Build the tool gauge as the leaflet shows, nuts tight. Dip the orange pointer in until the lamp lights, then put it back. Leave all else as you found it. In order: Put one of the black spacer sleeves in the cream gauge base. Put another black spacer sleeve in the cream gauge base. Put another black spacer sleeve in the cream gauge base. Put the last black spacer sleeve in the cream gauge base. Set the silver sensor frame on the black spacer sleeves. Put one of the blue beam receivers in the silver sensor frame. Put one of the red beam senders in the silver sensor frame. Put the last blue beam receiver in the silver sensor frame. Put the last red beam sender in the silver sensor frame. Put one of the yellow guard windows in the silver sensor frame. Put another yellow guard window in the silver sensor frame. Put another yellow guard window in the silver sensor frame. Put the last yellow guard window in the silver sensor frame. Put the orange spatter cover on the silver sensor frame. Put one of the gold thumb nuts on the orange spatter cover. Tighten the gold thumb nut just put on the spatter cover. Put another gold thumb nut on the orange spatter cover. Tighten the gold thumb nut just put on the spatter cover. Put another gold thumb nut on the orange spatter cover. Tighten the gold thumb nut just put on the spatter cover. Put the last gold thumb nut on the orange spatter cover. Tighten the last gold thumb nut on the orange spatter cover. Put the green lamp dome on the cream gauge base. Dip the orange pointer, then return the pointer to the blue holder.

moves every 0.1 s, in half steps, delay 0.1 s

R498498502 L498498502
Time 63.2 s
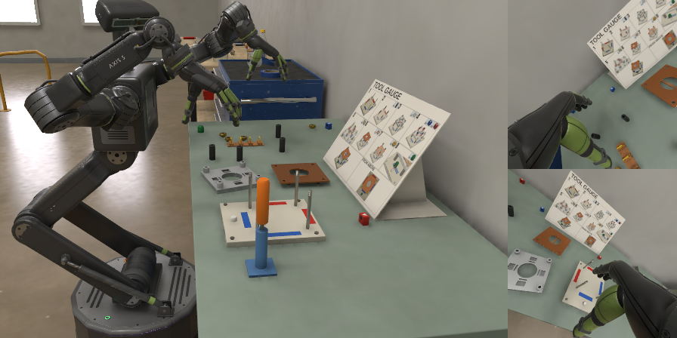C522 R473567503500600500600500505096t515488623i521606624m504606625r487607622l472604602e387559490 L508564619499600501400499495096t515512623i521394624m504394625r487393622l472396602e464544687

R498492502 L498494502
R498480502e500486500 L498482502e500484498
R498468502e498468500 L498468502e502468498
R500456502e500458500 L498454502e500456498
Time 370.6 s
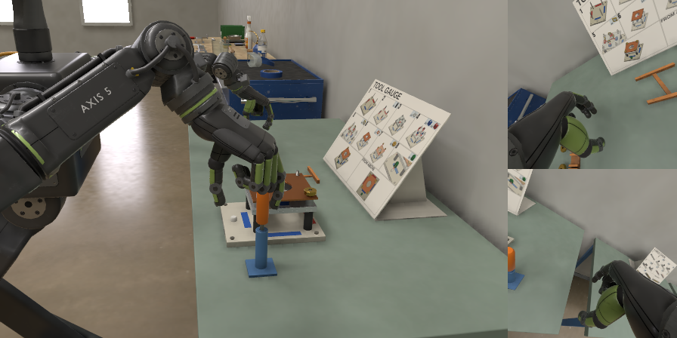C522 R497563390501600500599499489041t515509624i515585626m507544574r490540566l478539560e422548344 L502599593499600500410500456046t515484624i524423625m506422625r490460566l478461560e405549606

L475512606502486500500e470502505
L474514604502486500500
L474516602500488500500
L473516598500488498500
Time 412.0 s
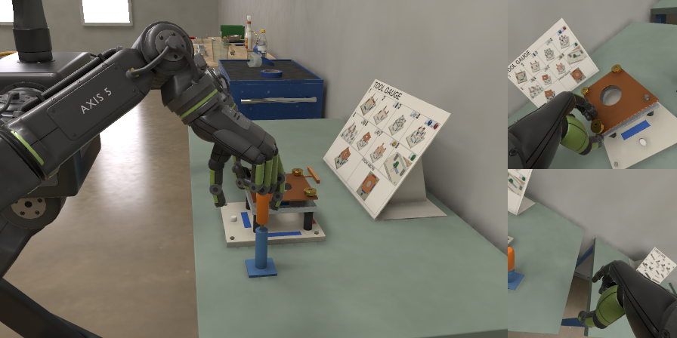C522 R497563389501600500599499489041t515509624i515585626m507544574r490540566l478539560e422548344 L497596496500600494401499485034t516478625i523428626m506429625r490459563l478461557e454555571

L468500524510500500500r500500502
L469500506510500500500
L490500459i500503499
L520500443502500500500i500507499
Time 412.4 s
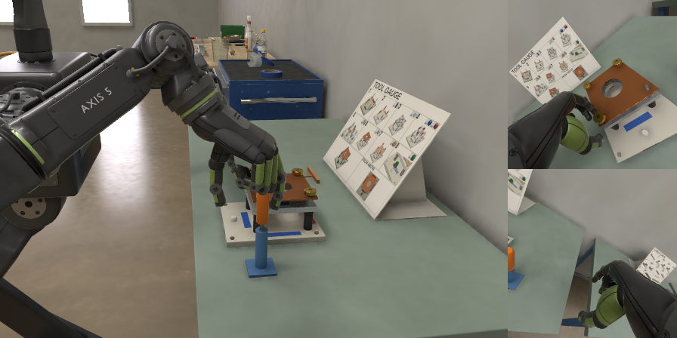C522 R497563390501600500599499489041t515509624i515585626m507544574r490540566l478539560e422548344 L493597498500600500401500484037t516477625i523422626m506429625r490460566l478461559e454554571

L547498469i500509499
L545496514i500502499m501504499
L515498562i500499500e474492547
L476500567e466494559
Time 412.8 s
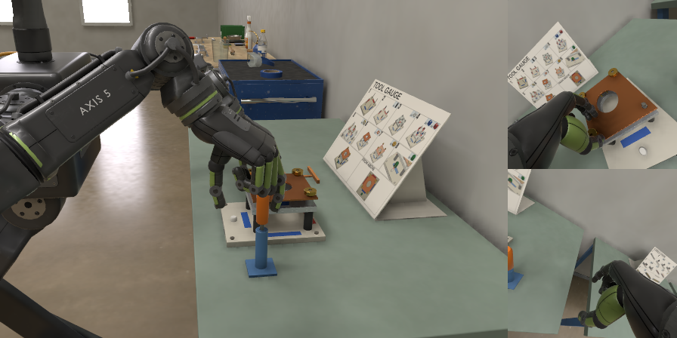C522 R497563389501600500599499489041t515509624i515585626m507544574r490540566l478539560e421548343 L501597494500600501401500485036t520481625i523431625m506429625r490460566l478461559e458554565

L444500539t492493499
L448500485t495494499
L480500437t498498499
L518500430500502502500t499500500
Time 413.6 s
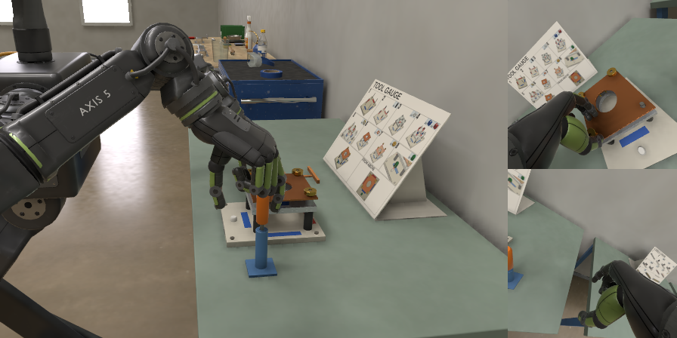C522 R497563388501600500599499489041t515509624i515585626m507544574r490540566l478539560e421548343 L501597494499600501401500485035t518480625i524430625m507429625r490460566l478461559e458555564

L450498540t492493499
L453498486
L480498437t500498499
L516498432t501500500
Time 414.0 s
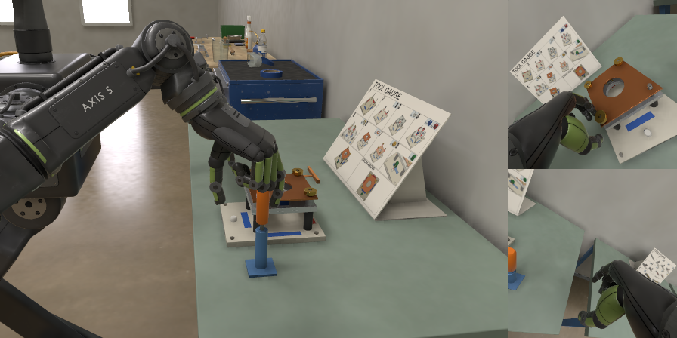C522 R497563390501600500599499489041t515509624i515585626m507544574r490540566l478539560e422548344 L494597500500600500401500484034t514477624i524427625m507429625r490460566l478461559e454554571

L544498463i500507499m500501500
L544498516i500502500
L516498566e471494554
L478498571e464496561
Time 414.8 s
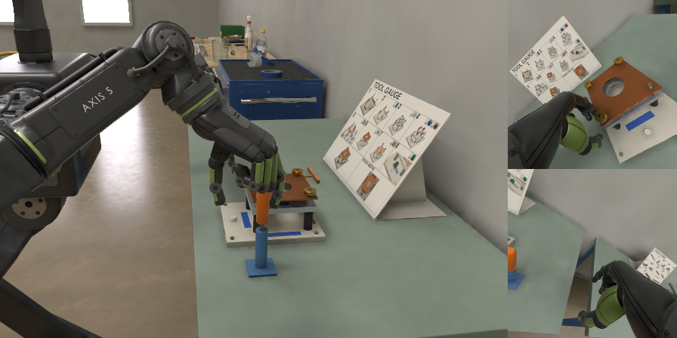C522 R497563390501600500599499489041t515509624i515585626m507544574r490540566l478539560e422548344 L494597499500600501401500484035t514477624i523424626m506429625r490460566l478461559e454554572

L544498463t501501500i500508499
L543496514i500502500m500505499
L518498566m500501500
L480502571i500499500
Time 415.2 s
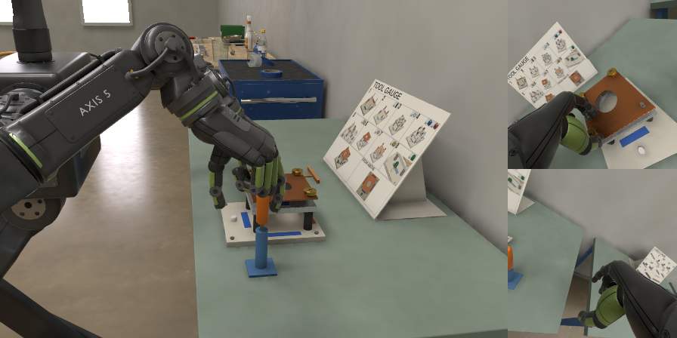C522 R497564388501600500599499489041t515509624i515585626m507544574r490540566l478539560e421548343 L501597492499600501401500485033t515477624i524430625m506429625r490460566l478461559e458554564

L448500540t492494499
L450498485t496494499e506494491
L480498437t499498500
L516498432i500502500
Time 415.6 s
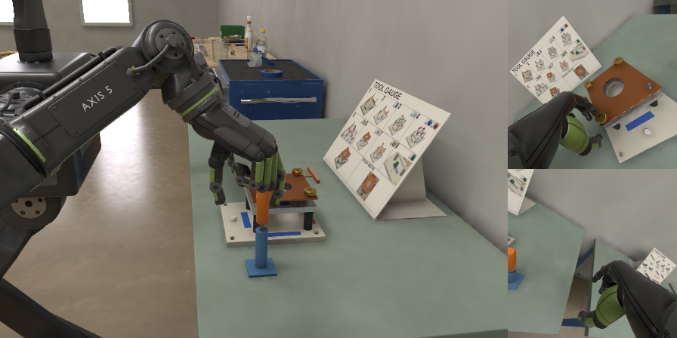C522 R497563390501600500599499489041t515509624i515585626m507544574r490540566l478539560e422548344 L494597499500600501401500484036t515477624i523424626m506429625r490460566l478461559e454554572

L544500463i500508499
L541500515i500502500
L512500565
L476500569
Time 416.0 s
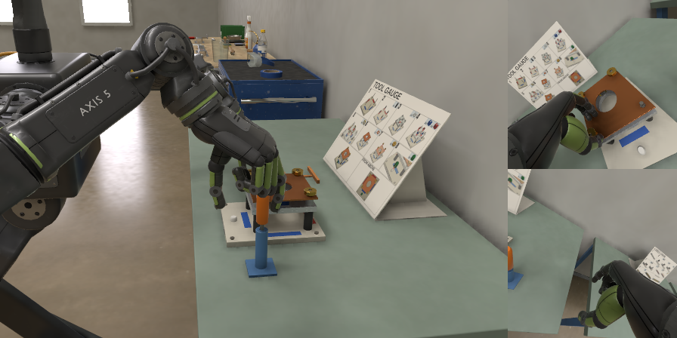C522 R497563389501600500599499489041t515509624i515585626m507544574r490540566l478539560e421548343 L501597494499600501401500485035t519480625i524430625m506429626r490460566l478461559e458554565

L450500540e478496537
L458500495t497496499
L501498469t500499500
L523498467
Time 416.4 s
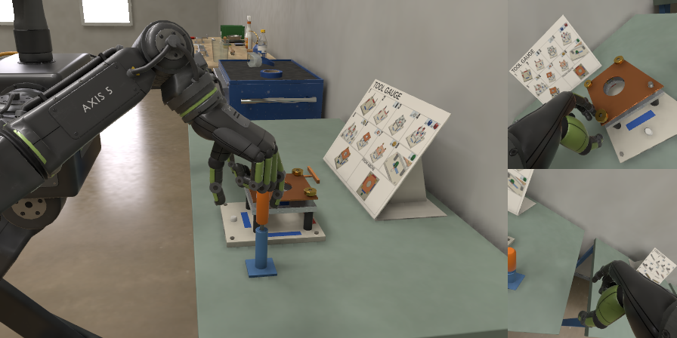C522 R497563390501600500599499489041t515509624i515585626m507544574r490540566l478539560e422548344 L494598500500600500401500484034t515477624i523428626m506429626r490460566l478461559e453554572

L513498481
hold
hold
hold
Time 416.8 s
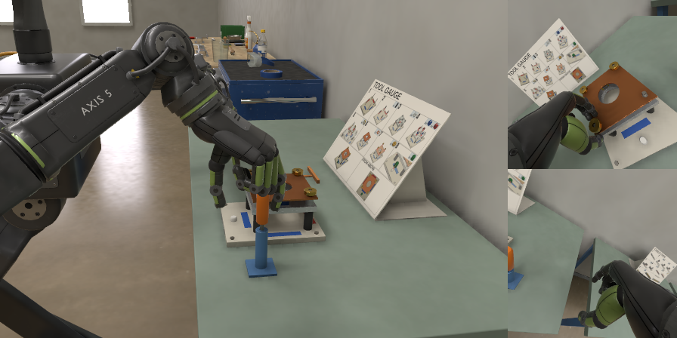C522 R497563389501600500599499489041t515509624i515585626m507544574r490540566l478539560e422548344 L497598496500600501401500485033t515477625i524429626m506429626r490460566l478461559e456554568

hold
hold
L500498498
hold
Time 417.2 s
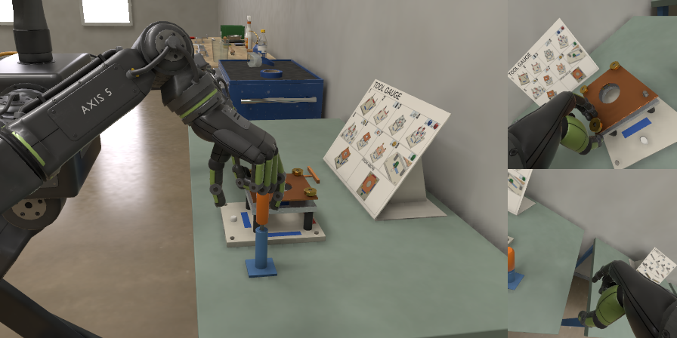C522 R497563389501600500599499489041t515509624i515585626m507544574r490540566l478539560e422548344 L497598496500600501401500485033t515477625i524429626m506429626r490460566l478461559e456554568

hold
hold
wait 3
L479498518
L464498525
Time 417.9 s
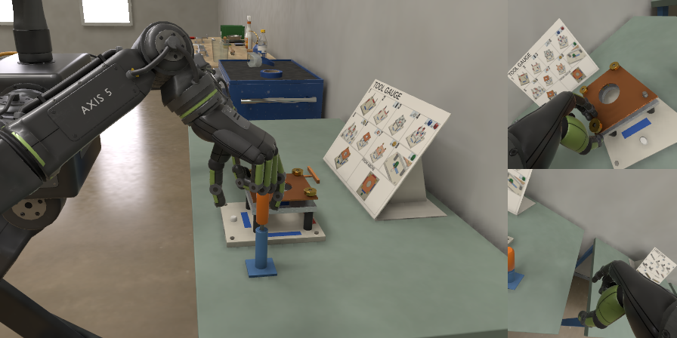C522 R497563389501600500599499489041t515509624i515585626m507544574r490540566l478539560e422548344 L497598496500600501401500485033t515477625i524429626m506429626r490460566l478461559e456554568

L477498486
L502500445i499506499
L536498451500502502500i500509499
L554498484i500506499e509494484
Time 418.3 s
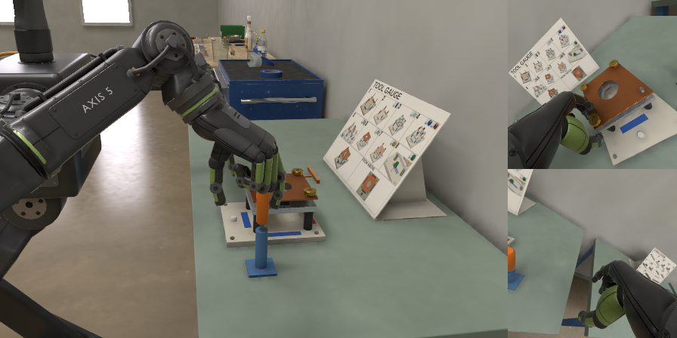C522 R497563390501600500599499489041t515509624i515585626m507544574r490540566l478539560e422548344 L494598494500600501401500484037t515477625i524426626m506424626r490460566l478461559e457555566

L535496538i500501500e485494529
L497498572i500499500e466498561
L459500556e471504550
L444498518t491493499e491500516
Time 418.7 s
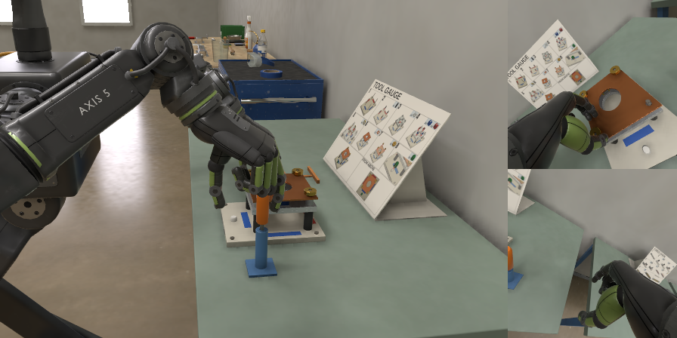C522 R497563388501600500599499489041t515509624i515585626m507544574r490540566l478539560e421547343 L500597497499600500401499486039t524484625i524430625m506429626r490460566l478461559e455554569

L464496460t496496499
L499498429t499499500
L532496443
L550498487i500504500
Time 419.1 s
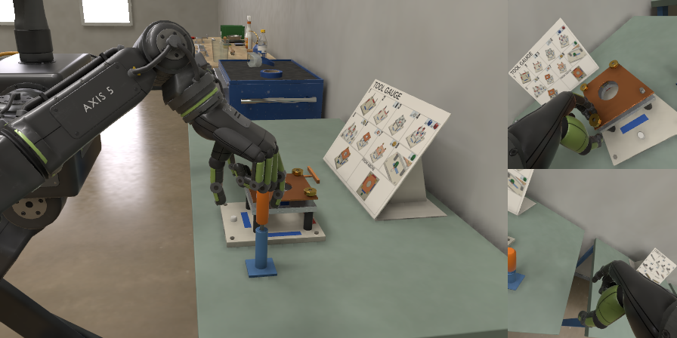C522 R497563390501600500599499489041t515509624i515585626m507544574r490540566l478539560e422548344 L495597494500600501401500484036t514477624i524426626m506425626r490460566l478461559e457554565

L532496541i500501500
L497496572e468494559
L459498554
L442498517
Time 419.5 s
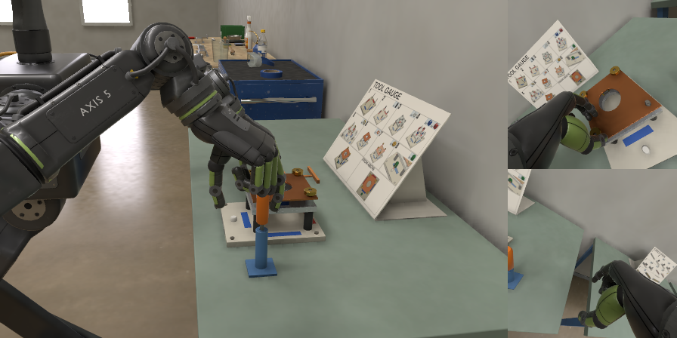C522 R496563389501600500599499489041t515509624i515585626m507544574r490540566l478539560e422548344 L500597496499600500401499486039t524483625i524430625m506429626r490460566l478461559e456554569

L462500460t496496499
L499498429t499499500i500501500
L531498446i500507499
L549498489t501500500
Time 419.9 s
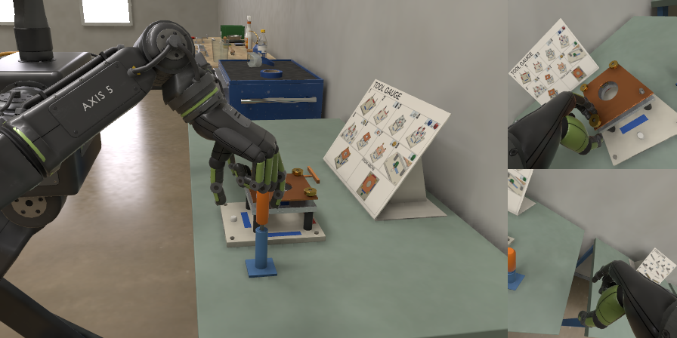C522 R497563390501600500599499489041t515509624i515585626m507544574r490540566l478539560e422547344 L494597496500600501401500484037t514477625i524424626m506427626r490460566l478461559e457554565

L531496545i500501500e482496536
L496498578e464496568
L460500558e469498554
L444502516t491493499
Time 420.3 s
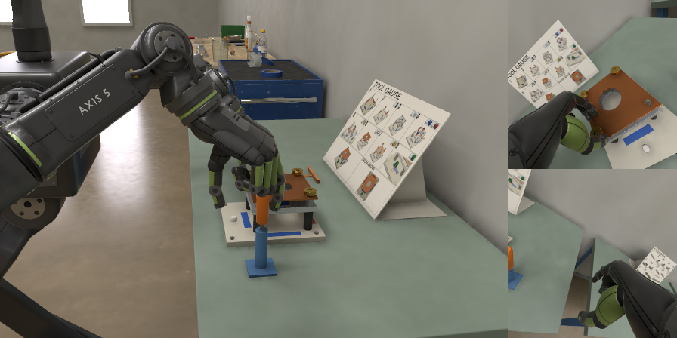C522 R496563389501600500599499489041t515509624i515585626m507544574r490540566l478539560e422547343 L500597497499600501401499486039t523484625i524430625m506429626r490460566l478461559e455554569

L464502458
L499500427t499499500
L532498443t501500500
L550498487t501500500i500504499
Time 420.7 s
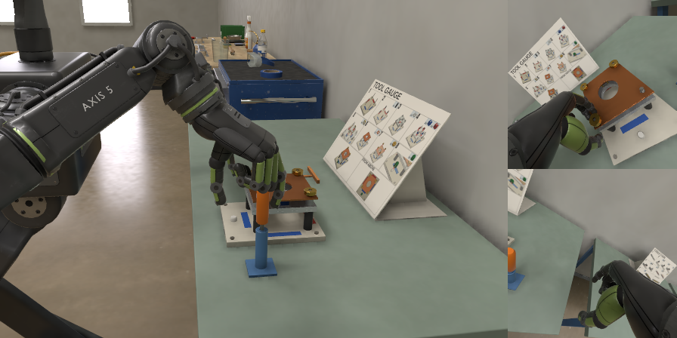C522 R497563390501600500599499489041t515509624i515585626m507544574r490540566l478539560e422548344 L495598494500600501401500484037t514477624i524426626m506425626r490460566l478461559e457554566

L534496543
L497496574i500499500e466498561
L459498556e472494548
L442498519t491494499i500499500
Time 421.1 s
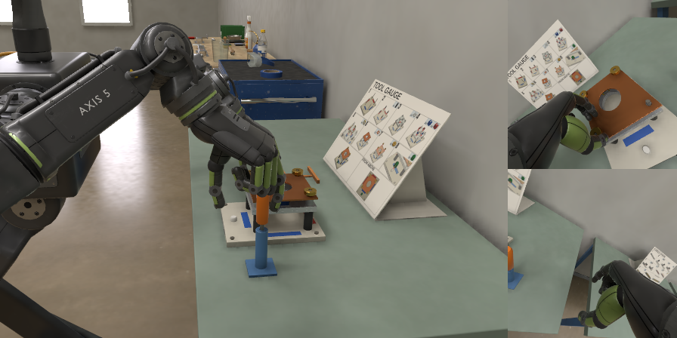C522 R496563389501600500599499489041t515509624i515585626m507544574r490540566l478539560e422547343 L500597497499600500401499486038t526483625i524430625m506429626r490460566l478461559e455554569

L461500462t496496499
L497500429
L532502443t499500500i500507499
L547498479i500506500
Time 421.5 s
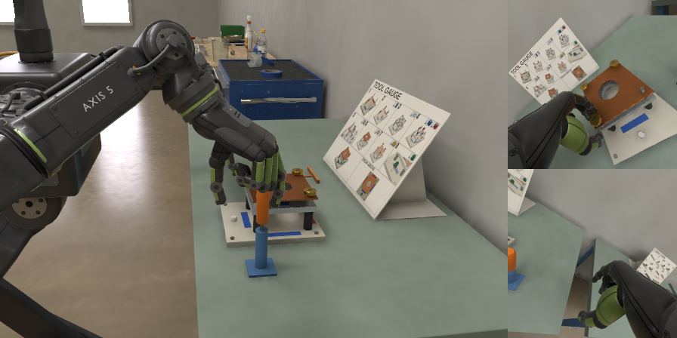C522 R497563390501600500599499489041t515509624i515585626m507544574r490540566l478539560e422548344 L495598494500600501401500484036t515477624i524425626m505425626r490460566l478461559e457554566

L518496519i500501500
L478498535e483498532
L474498527e487498527
L490498510e497494507
